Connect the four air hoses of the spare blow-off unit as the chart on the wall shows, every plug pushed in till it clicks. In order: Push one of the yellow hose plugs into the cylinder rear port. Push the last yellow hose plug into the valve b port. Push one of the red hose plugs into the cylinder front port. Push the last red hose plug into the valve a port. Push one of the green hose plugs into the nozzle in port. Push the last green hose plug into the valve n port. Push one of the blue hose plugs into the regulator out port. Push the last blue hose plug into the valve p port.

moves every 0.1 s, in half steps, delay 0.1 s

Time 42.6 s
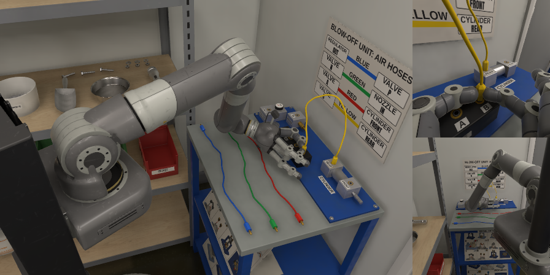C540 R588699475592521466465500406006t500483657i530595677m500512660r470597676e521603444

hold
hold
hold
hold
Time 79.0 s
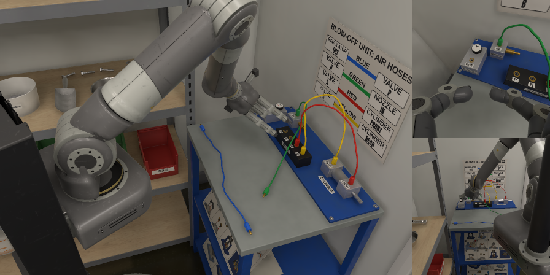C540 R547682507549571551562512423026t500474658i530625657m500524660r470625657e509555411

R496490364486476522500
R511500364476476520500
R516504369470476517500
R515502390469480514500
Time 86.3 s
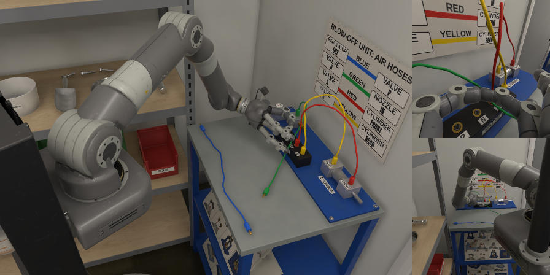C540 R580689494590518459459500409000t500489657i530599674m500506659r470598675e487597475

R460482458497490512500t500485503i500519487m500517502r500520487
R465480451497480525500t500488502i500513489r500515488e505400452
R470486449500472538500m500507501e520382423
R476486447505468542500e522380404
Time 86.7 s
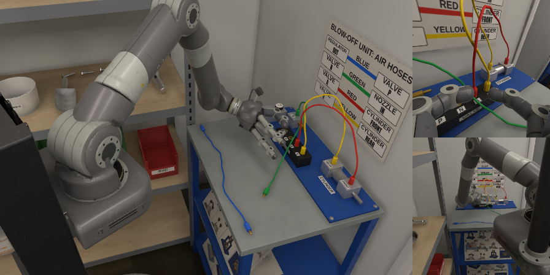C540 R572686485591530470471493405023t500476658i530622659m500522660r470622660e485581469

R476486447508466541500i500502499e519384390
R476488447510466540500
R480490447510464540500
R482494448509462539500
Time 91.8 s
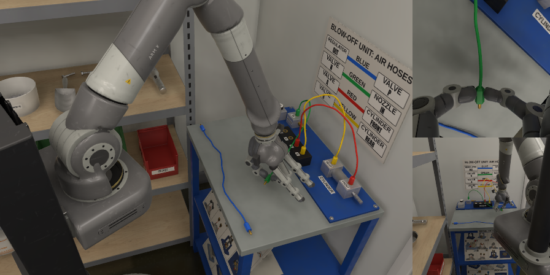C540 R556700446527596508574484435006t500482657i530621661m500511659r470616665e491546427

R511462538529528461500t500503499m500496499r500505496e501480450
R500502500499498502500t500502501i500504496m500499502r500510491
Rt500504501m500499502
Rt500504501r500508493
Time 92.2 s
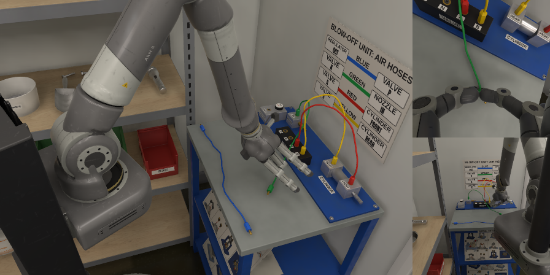C540 R557695450541590513564481426000t500484657i530621660m500507658r470617664e491544423

Rt500505500
Rt500505500
Rt500504497i500503497m500493496
R501506498498498505500t500500498m500496497
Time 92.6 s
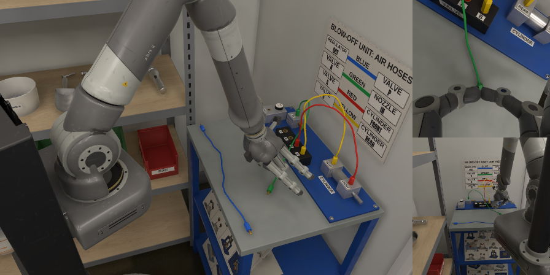C540 R556697449538592513567482428000t500488658i530621661m500508660r470622659e491544423

R501510494493496510500t500493499m500505499
R502518492490490517500t500488501i500503497m500514500r500503497
R503524493486486526500t500487502m500516501
R507528490482486529500t500491501i500503497
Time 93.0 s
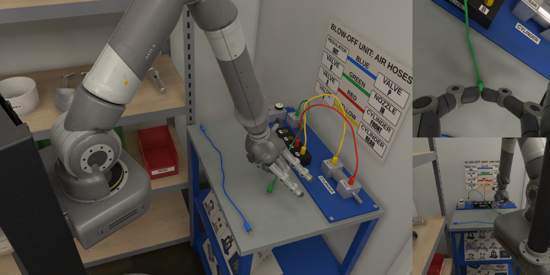C540 R556699448530595510571484432006t500483657i530619662m500512659r470623659e492546427

R507530490482486529500t500495500i500503497
R504526491485488524500i500503497
R506520492490490517500
R503512497493494510500
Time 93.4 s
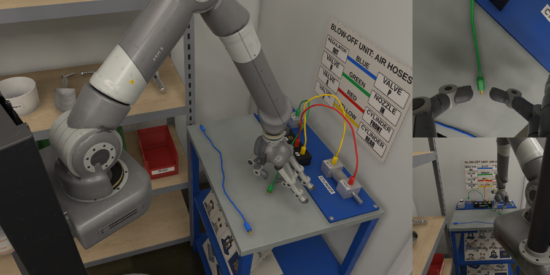C540 R557705445509600500580493441026t500475658i530616664m500523660r470622659e497555436

hold
R500500500499500502500i500506495
hold
hold
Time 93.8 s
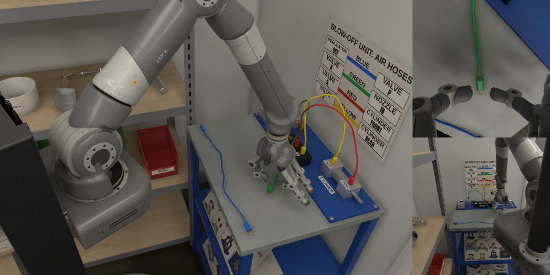C540 R557707445504600497582495443027t500474658i530616664m500524660r470622659e498558438

R501516503498488495500i500505496
R500532504497478492500i500505496
R500534504498484495500i500505496
R500526500i500504496
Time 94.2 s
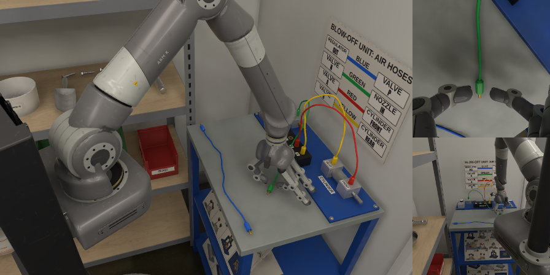C540 R558711445507600496587492452027t500474658i530622660m500524660r470622659e500560439

R501516498
R500512500500500500500i500503497
hold
hold
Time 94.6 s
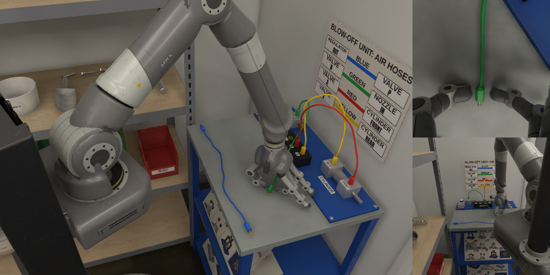C540 R558715445507600496588491453027t500474658i530621660m500524660r470622659e502562440

Ri500504496
hold
Rt500504500i500503498m500496500r500502498
Rt500505500m500495500
Rm500495500
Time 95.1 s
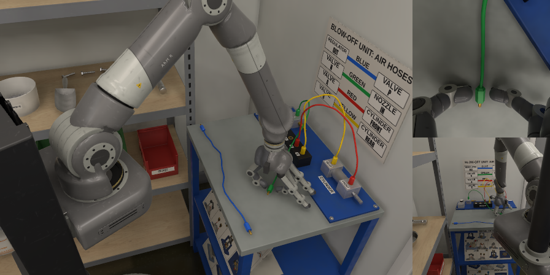C540 R558715445507600496588491453021t500476658i530623658m500521660r470622660e502562440

Rt500504500m500495500r500503497
Rt500503500m500495500
Rt500503500m500495500
Rt500503500m500495500
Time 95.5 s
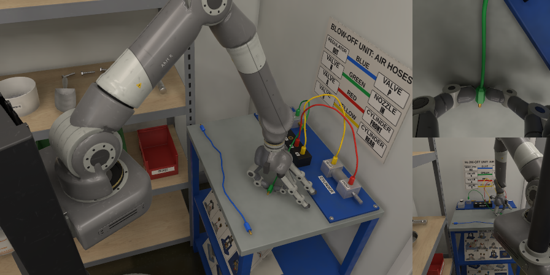C540 R558715445508600496588491453013t500480658i530625657m500516660r470621660e502562440

Rt500502499i500499501m500495498
Rt500502498i500497503m500495497r500502498
Rt500503498i500495504m500494497r500501499
Ri500495504r500501499
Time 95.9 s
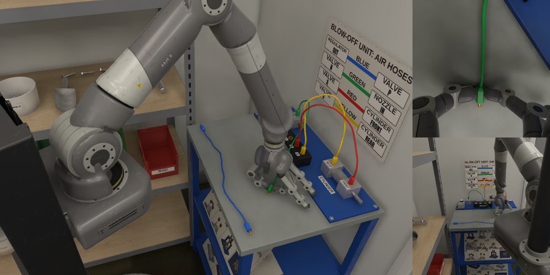C540 R558715445508600496588491453010t500481658i530622659m500514660r470619662e502562440

Ri500496503r500501499
Ri500498502
hold
hold
R500502500
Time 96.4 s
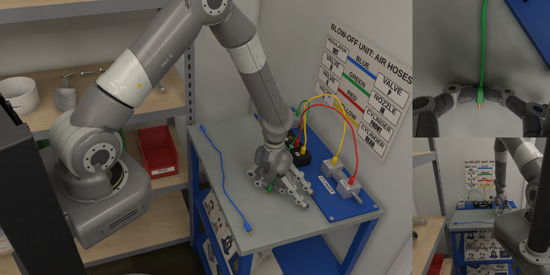C540 R558715445508600496588491453010t500481658i530619662m500514660r470618663e502562440

R502502501
R502502501
hold
hold
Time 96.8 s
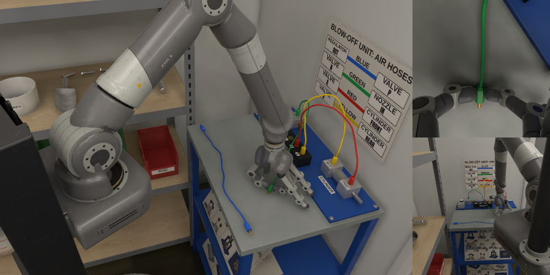C540 R558715446508600496588491453010t500481658i530618663m500514660r470617663e502562440

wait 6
R500498500
R499494502
R497492501
R498490499
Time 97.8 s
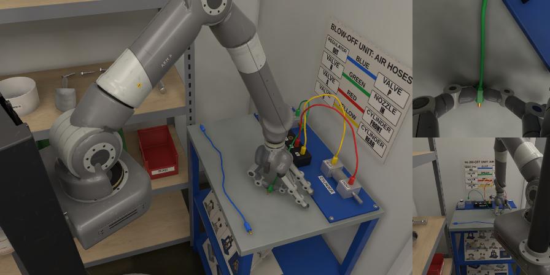C540 R558715446508600496588491453008t500481657i530618663m500512660r470617663e501562440

R501486498t500504499m500495498
R500486500i500499501m500494497r500502498
R498492499t500505498m500493497
Rt500505498m500492496r500502498
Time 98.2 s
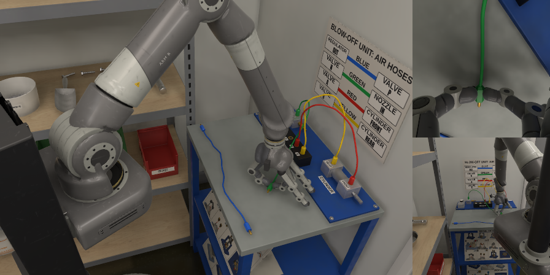C540 R558712446508600496588491453007t500482658i530618663m500512660r470617664e500560439

Rt500506497i500501499m500491495r500503498
Ri500501499m500490495r500503498
R500498500t500507497m500489494
R499492502i500498501
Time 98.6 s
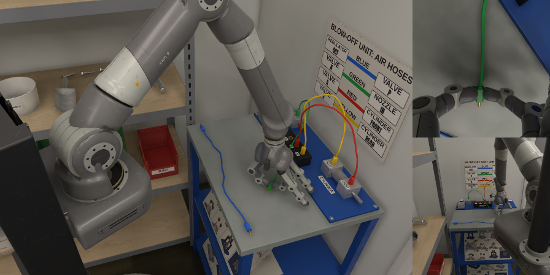C540 R558712445508600496588491453007t500482658i530618663m500512660r470617664e500560439

R497484501t500508496i500496503m500488493r500499500
R499470502i500495503m500487493
R501458503502504496500t500509495i500495504m500486492
R500452504509512484500i500495503m500485491r500503498
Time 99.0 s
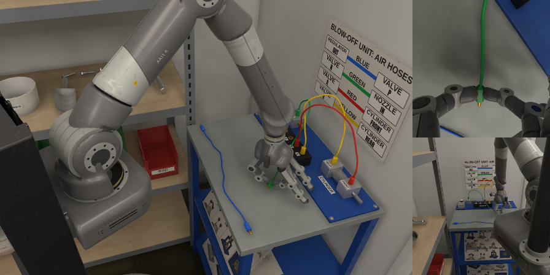C540 R558707446508600496588491453006t500483658i530613666m500512660r470612667e496555438

R499452511515520472500t500510495i500496503r500504497
R501452518520526465500m500484490
R501454522526528463500t500510494i500497502m500483490r500501499
R504460526528528462500t500511494i500498501m500482489r500499501
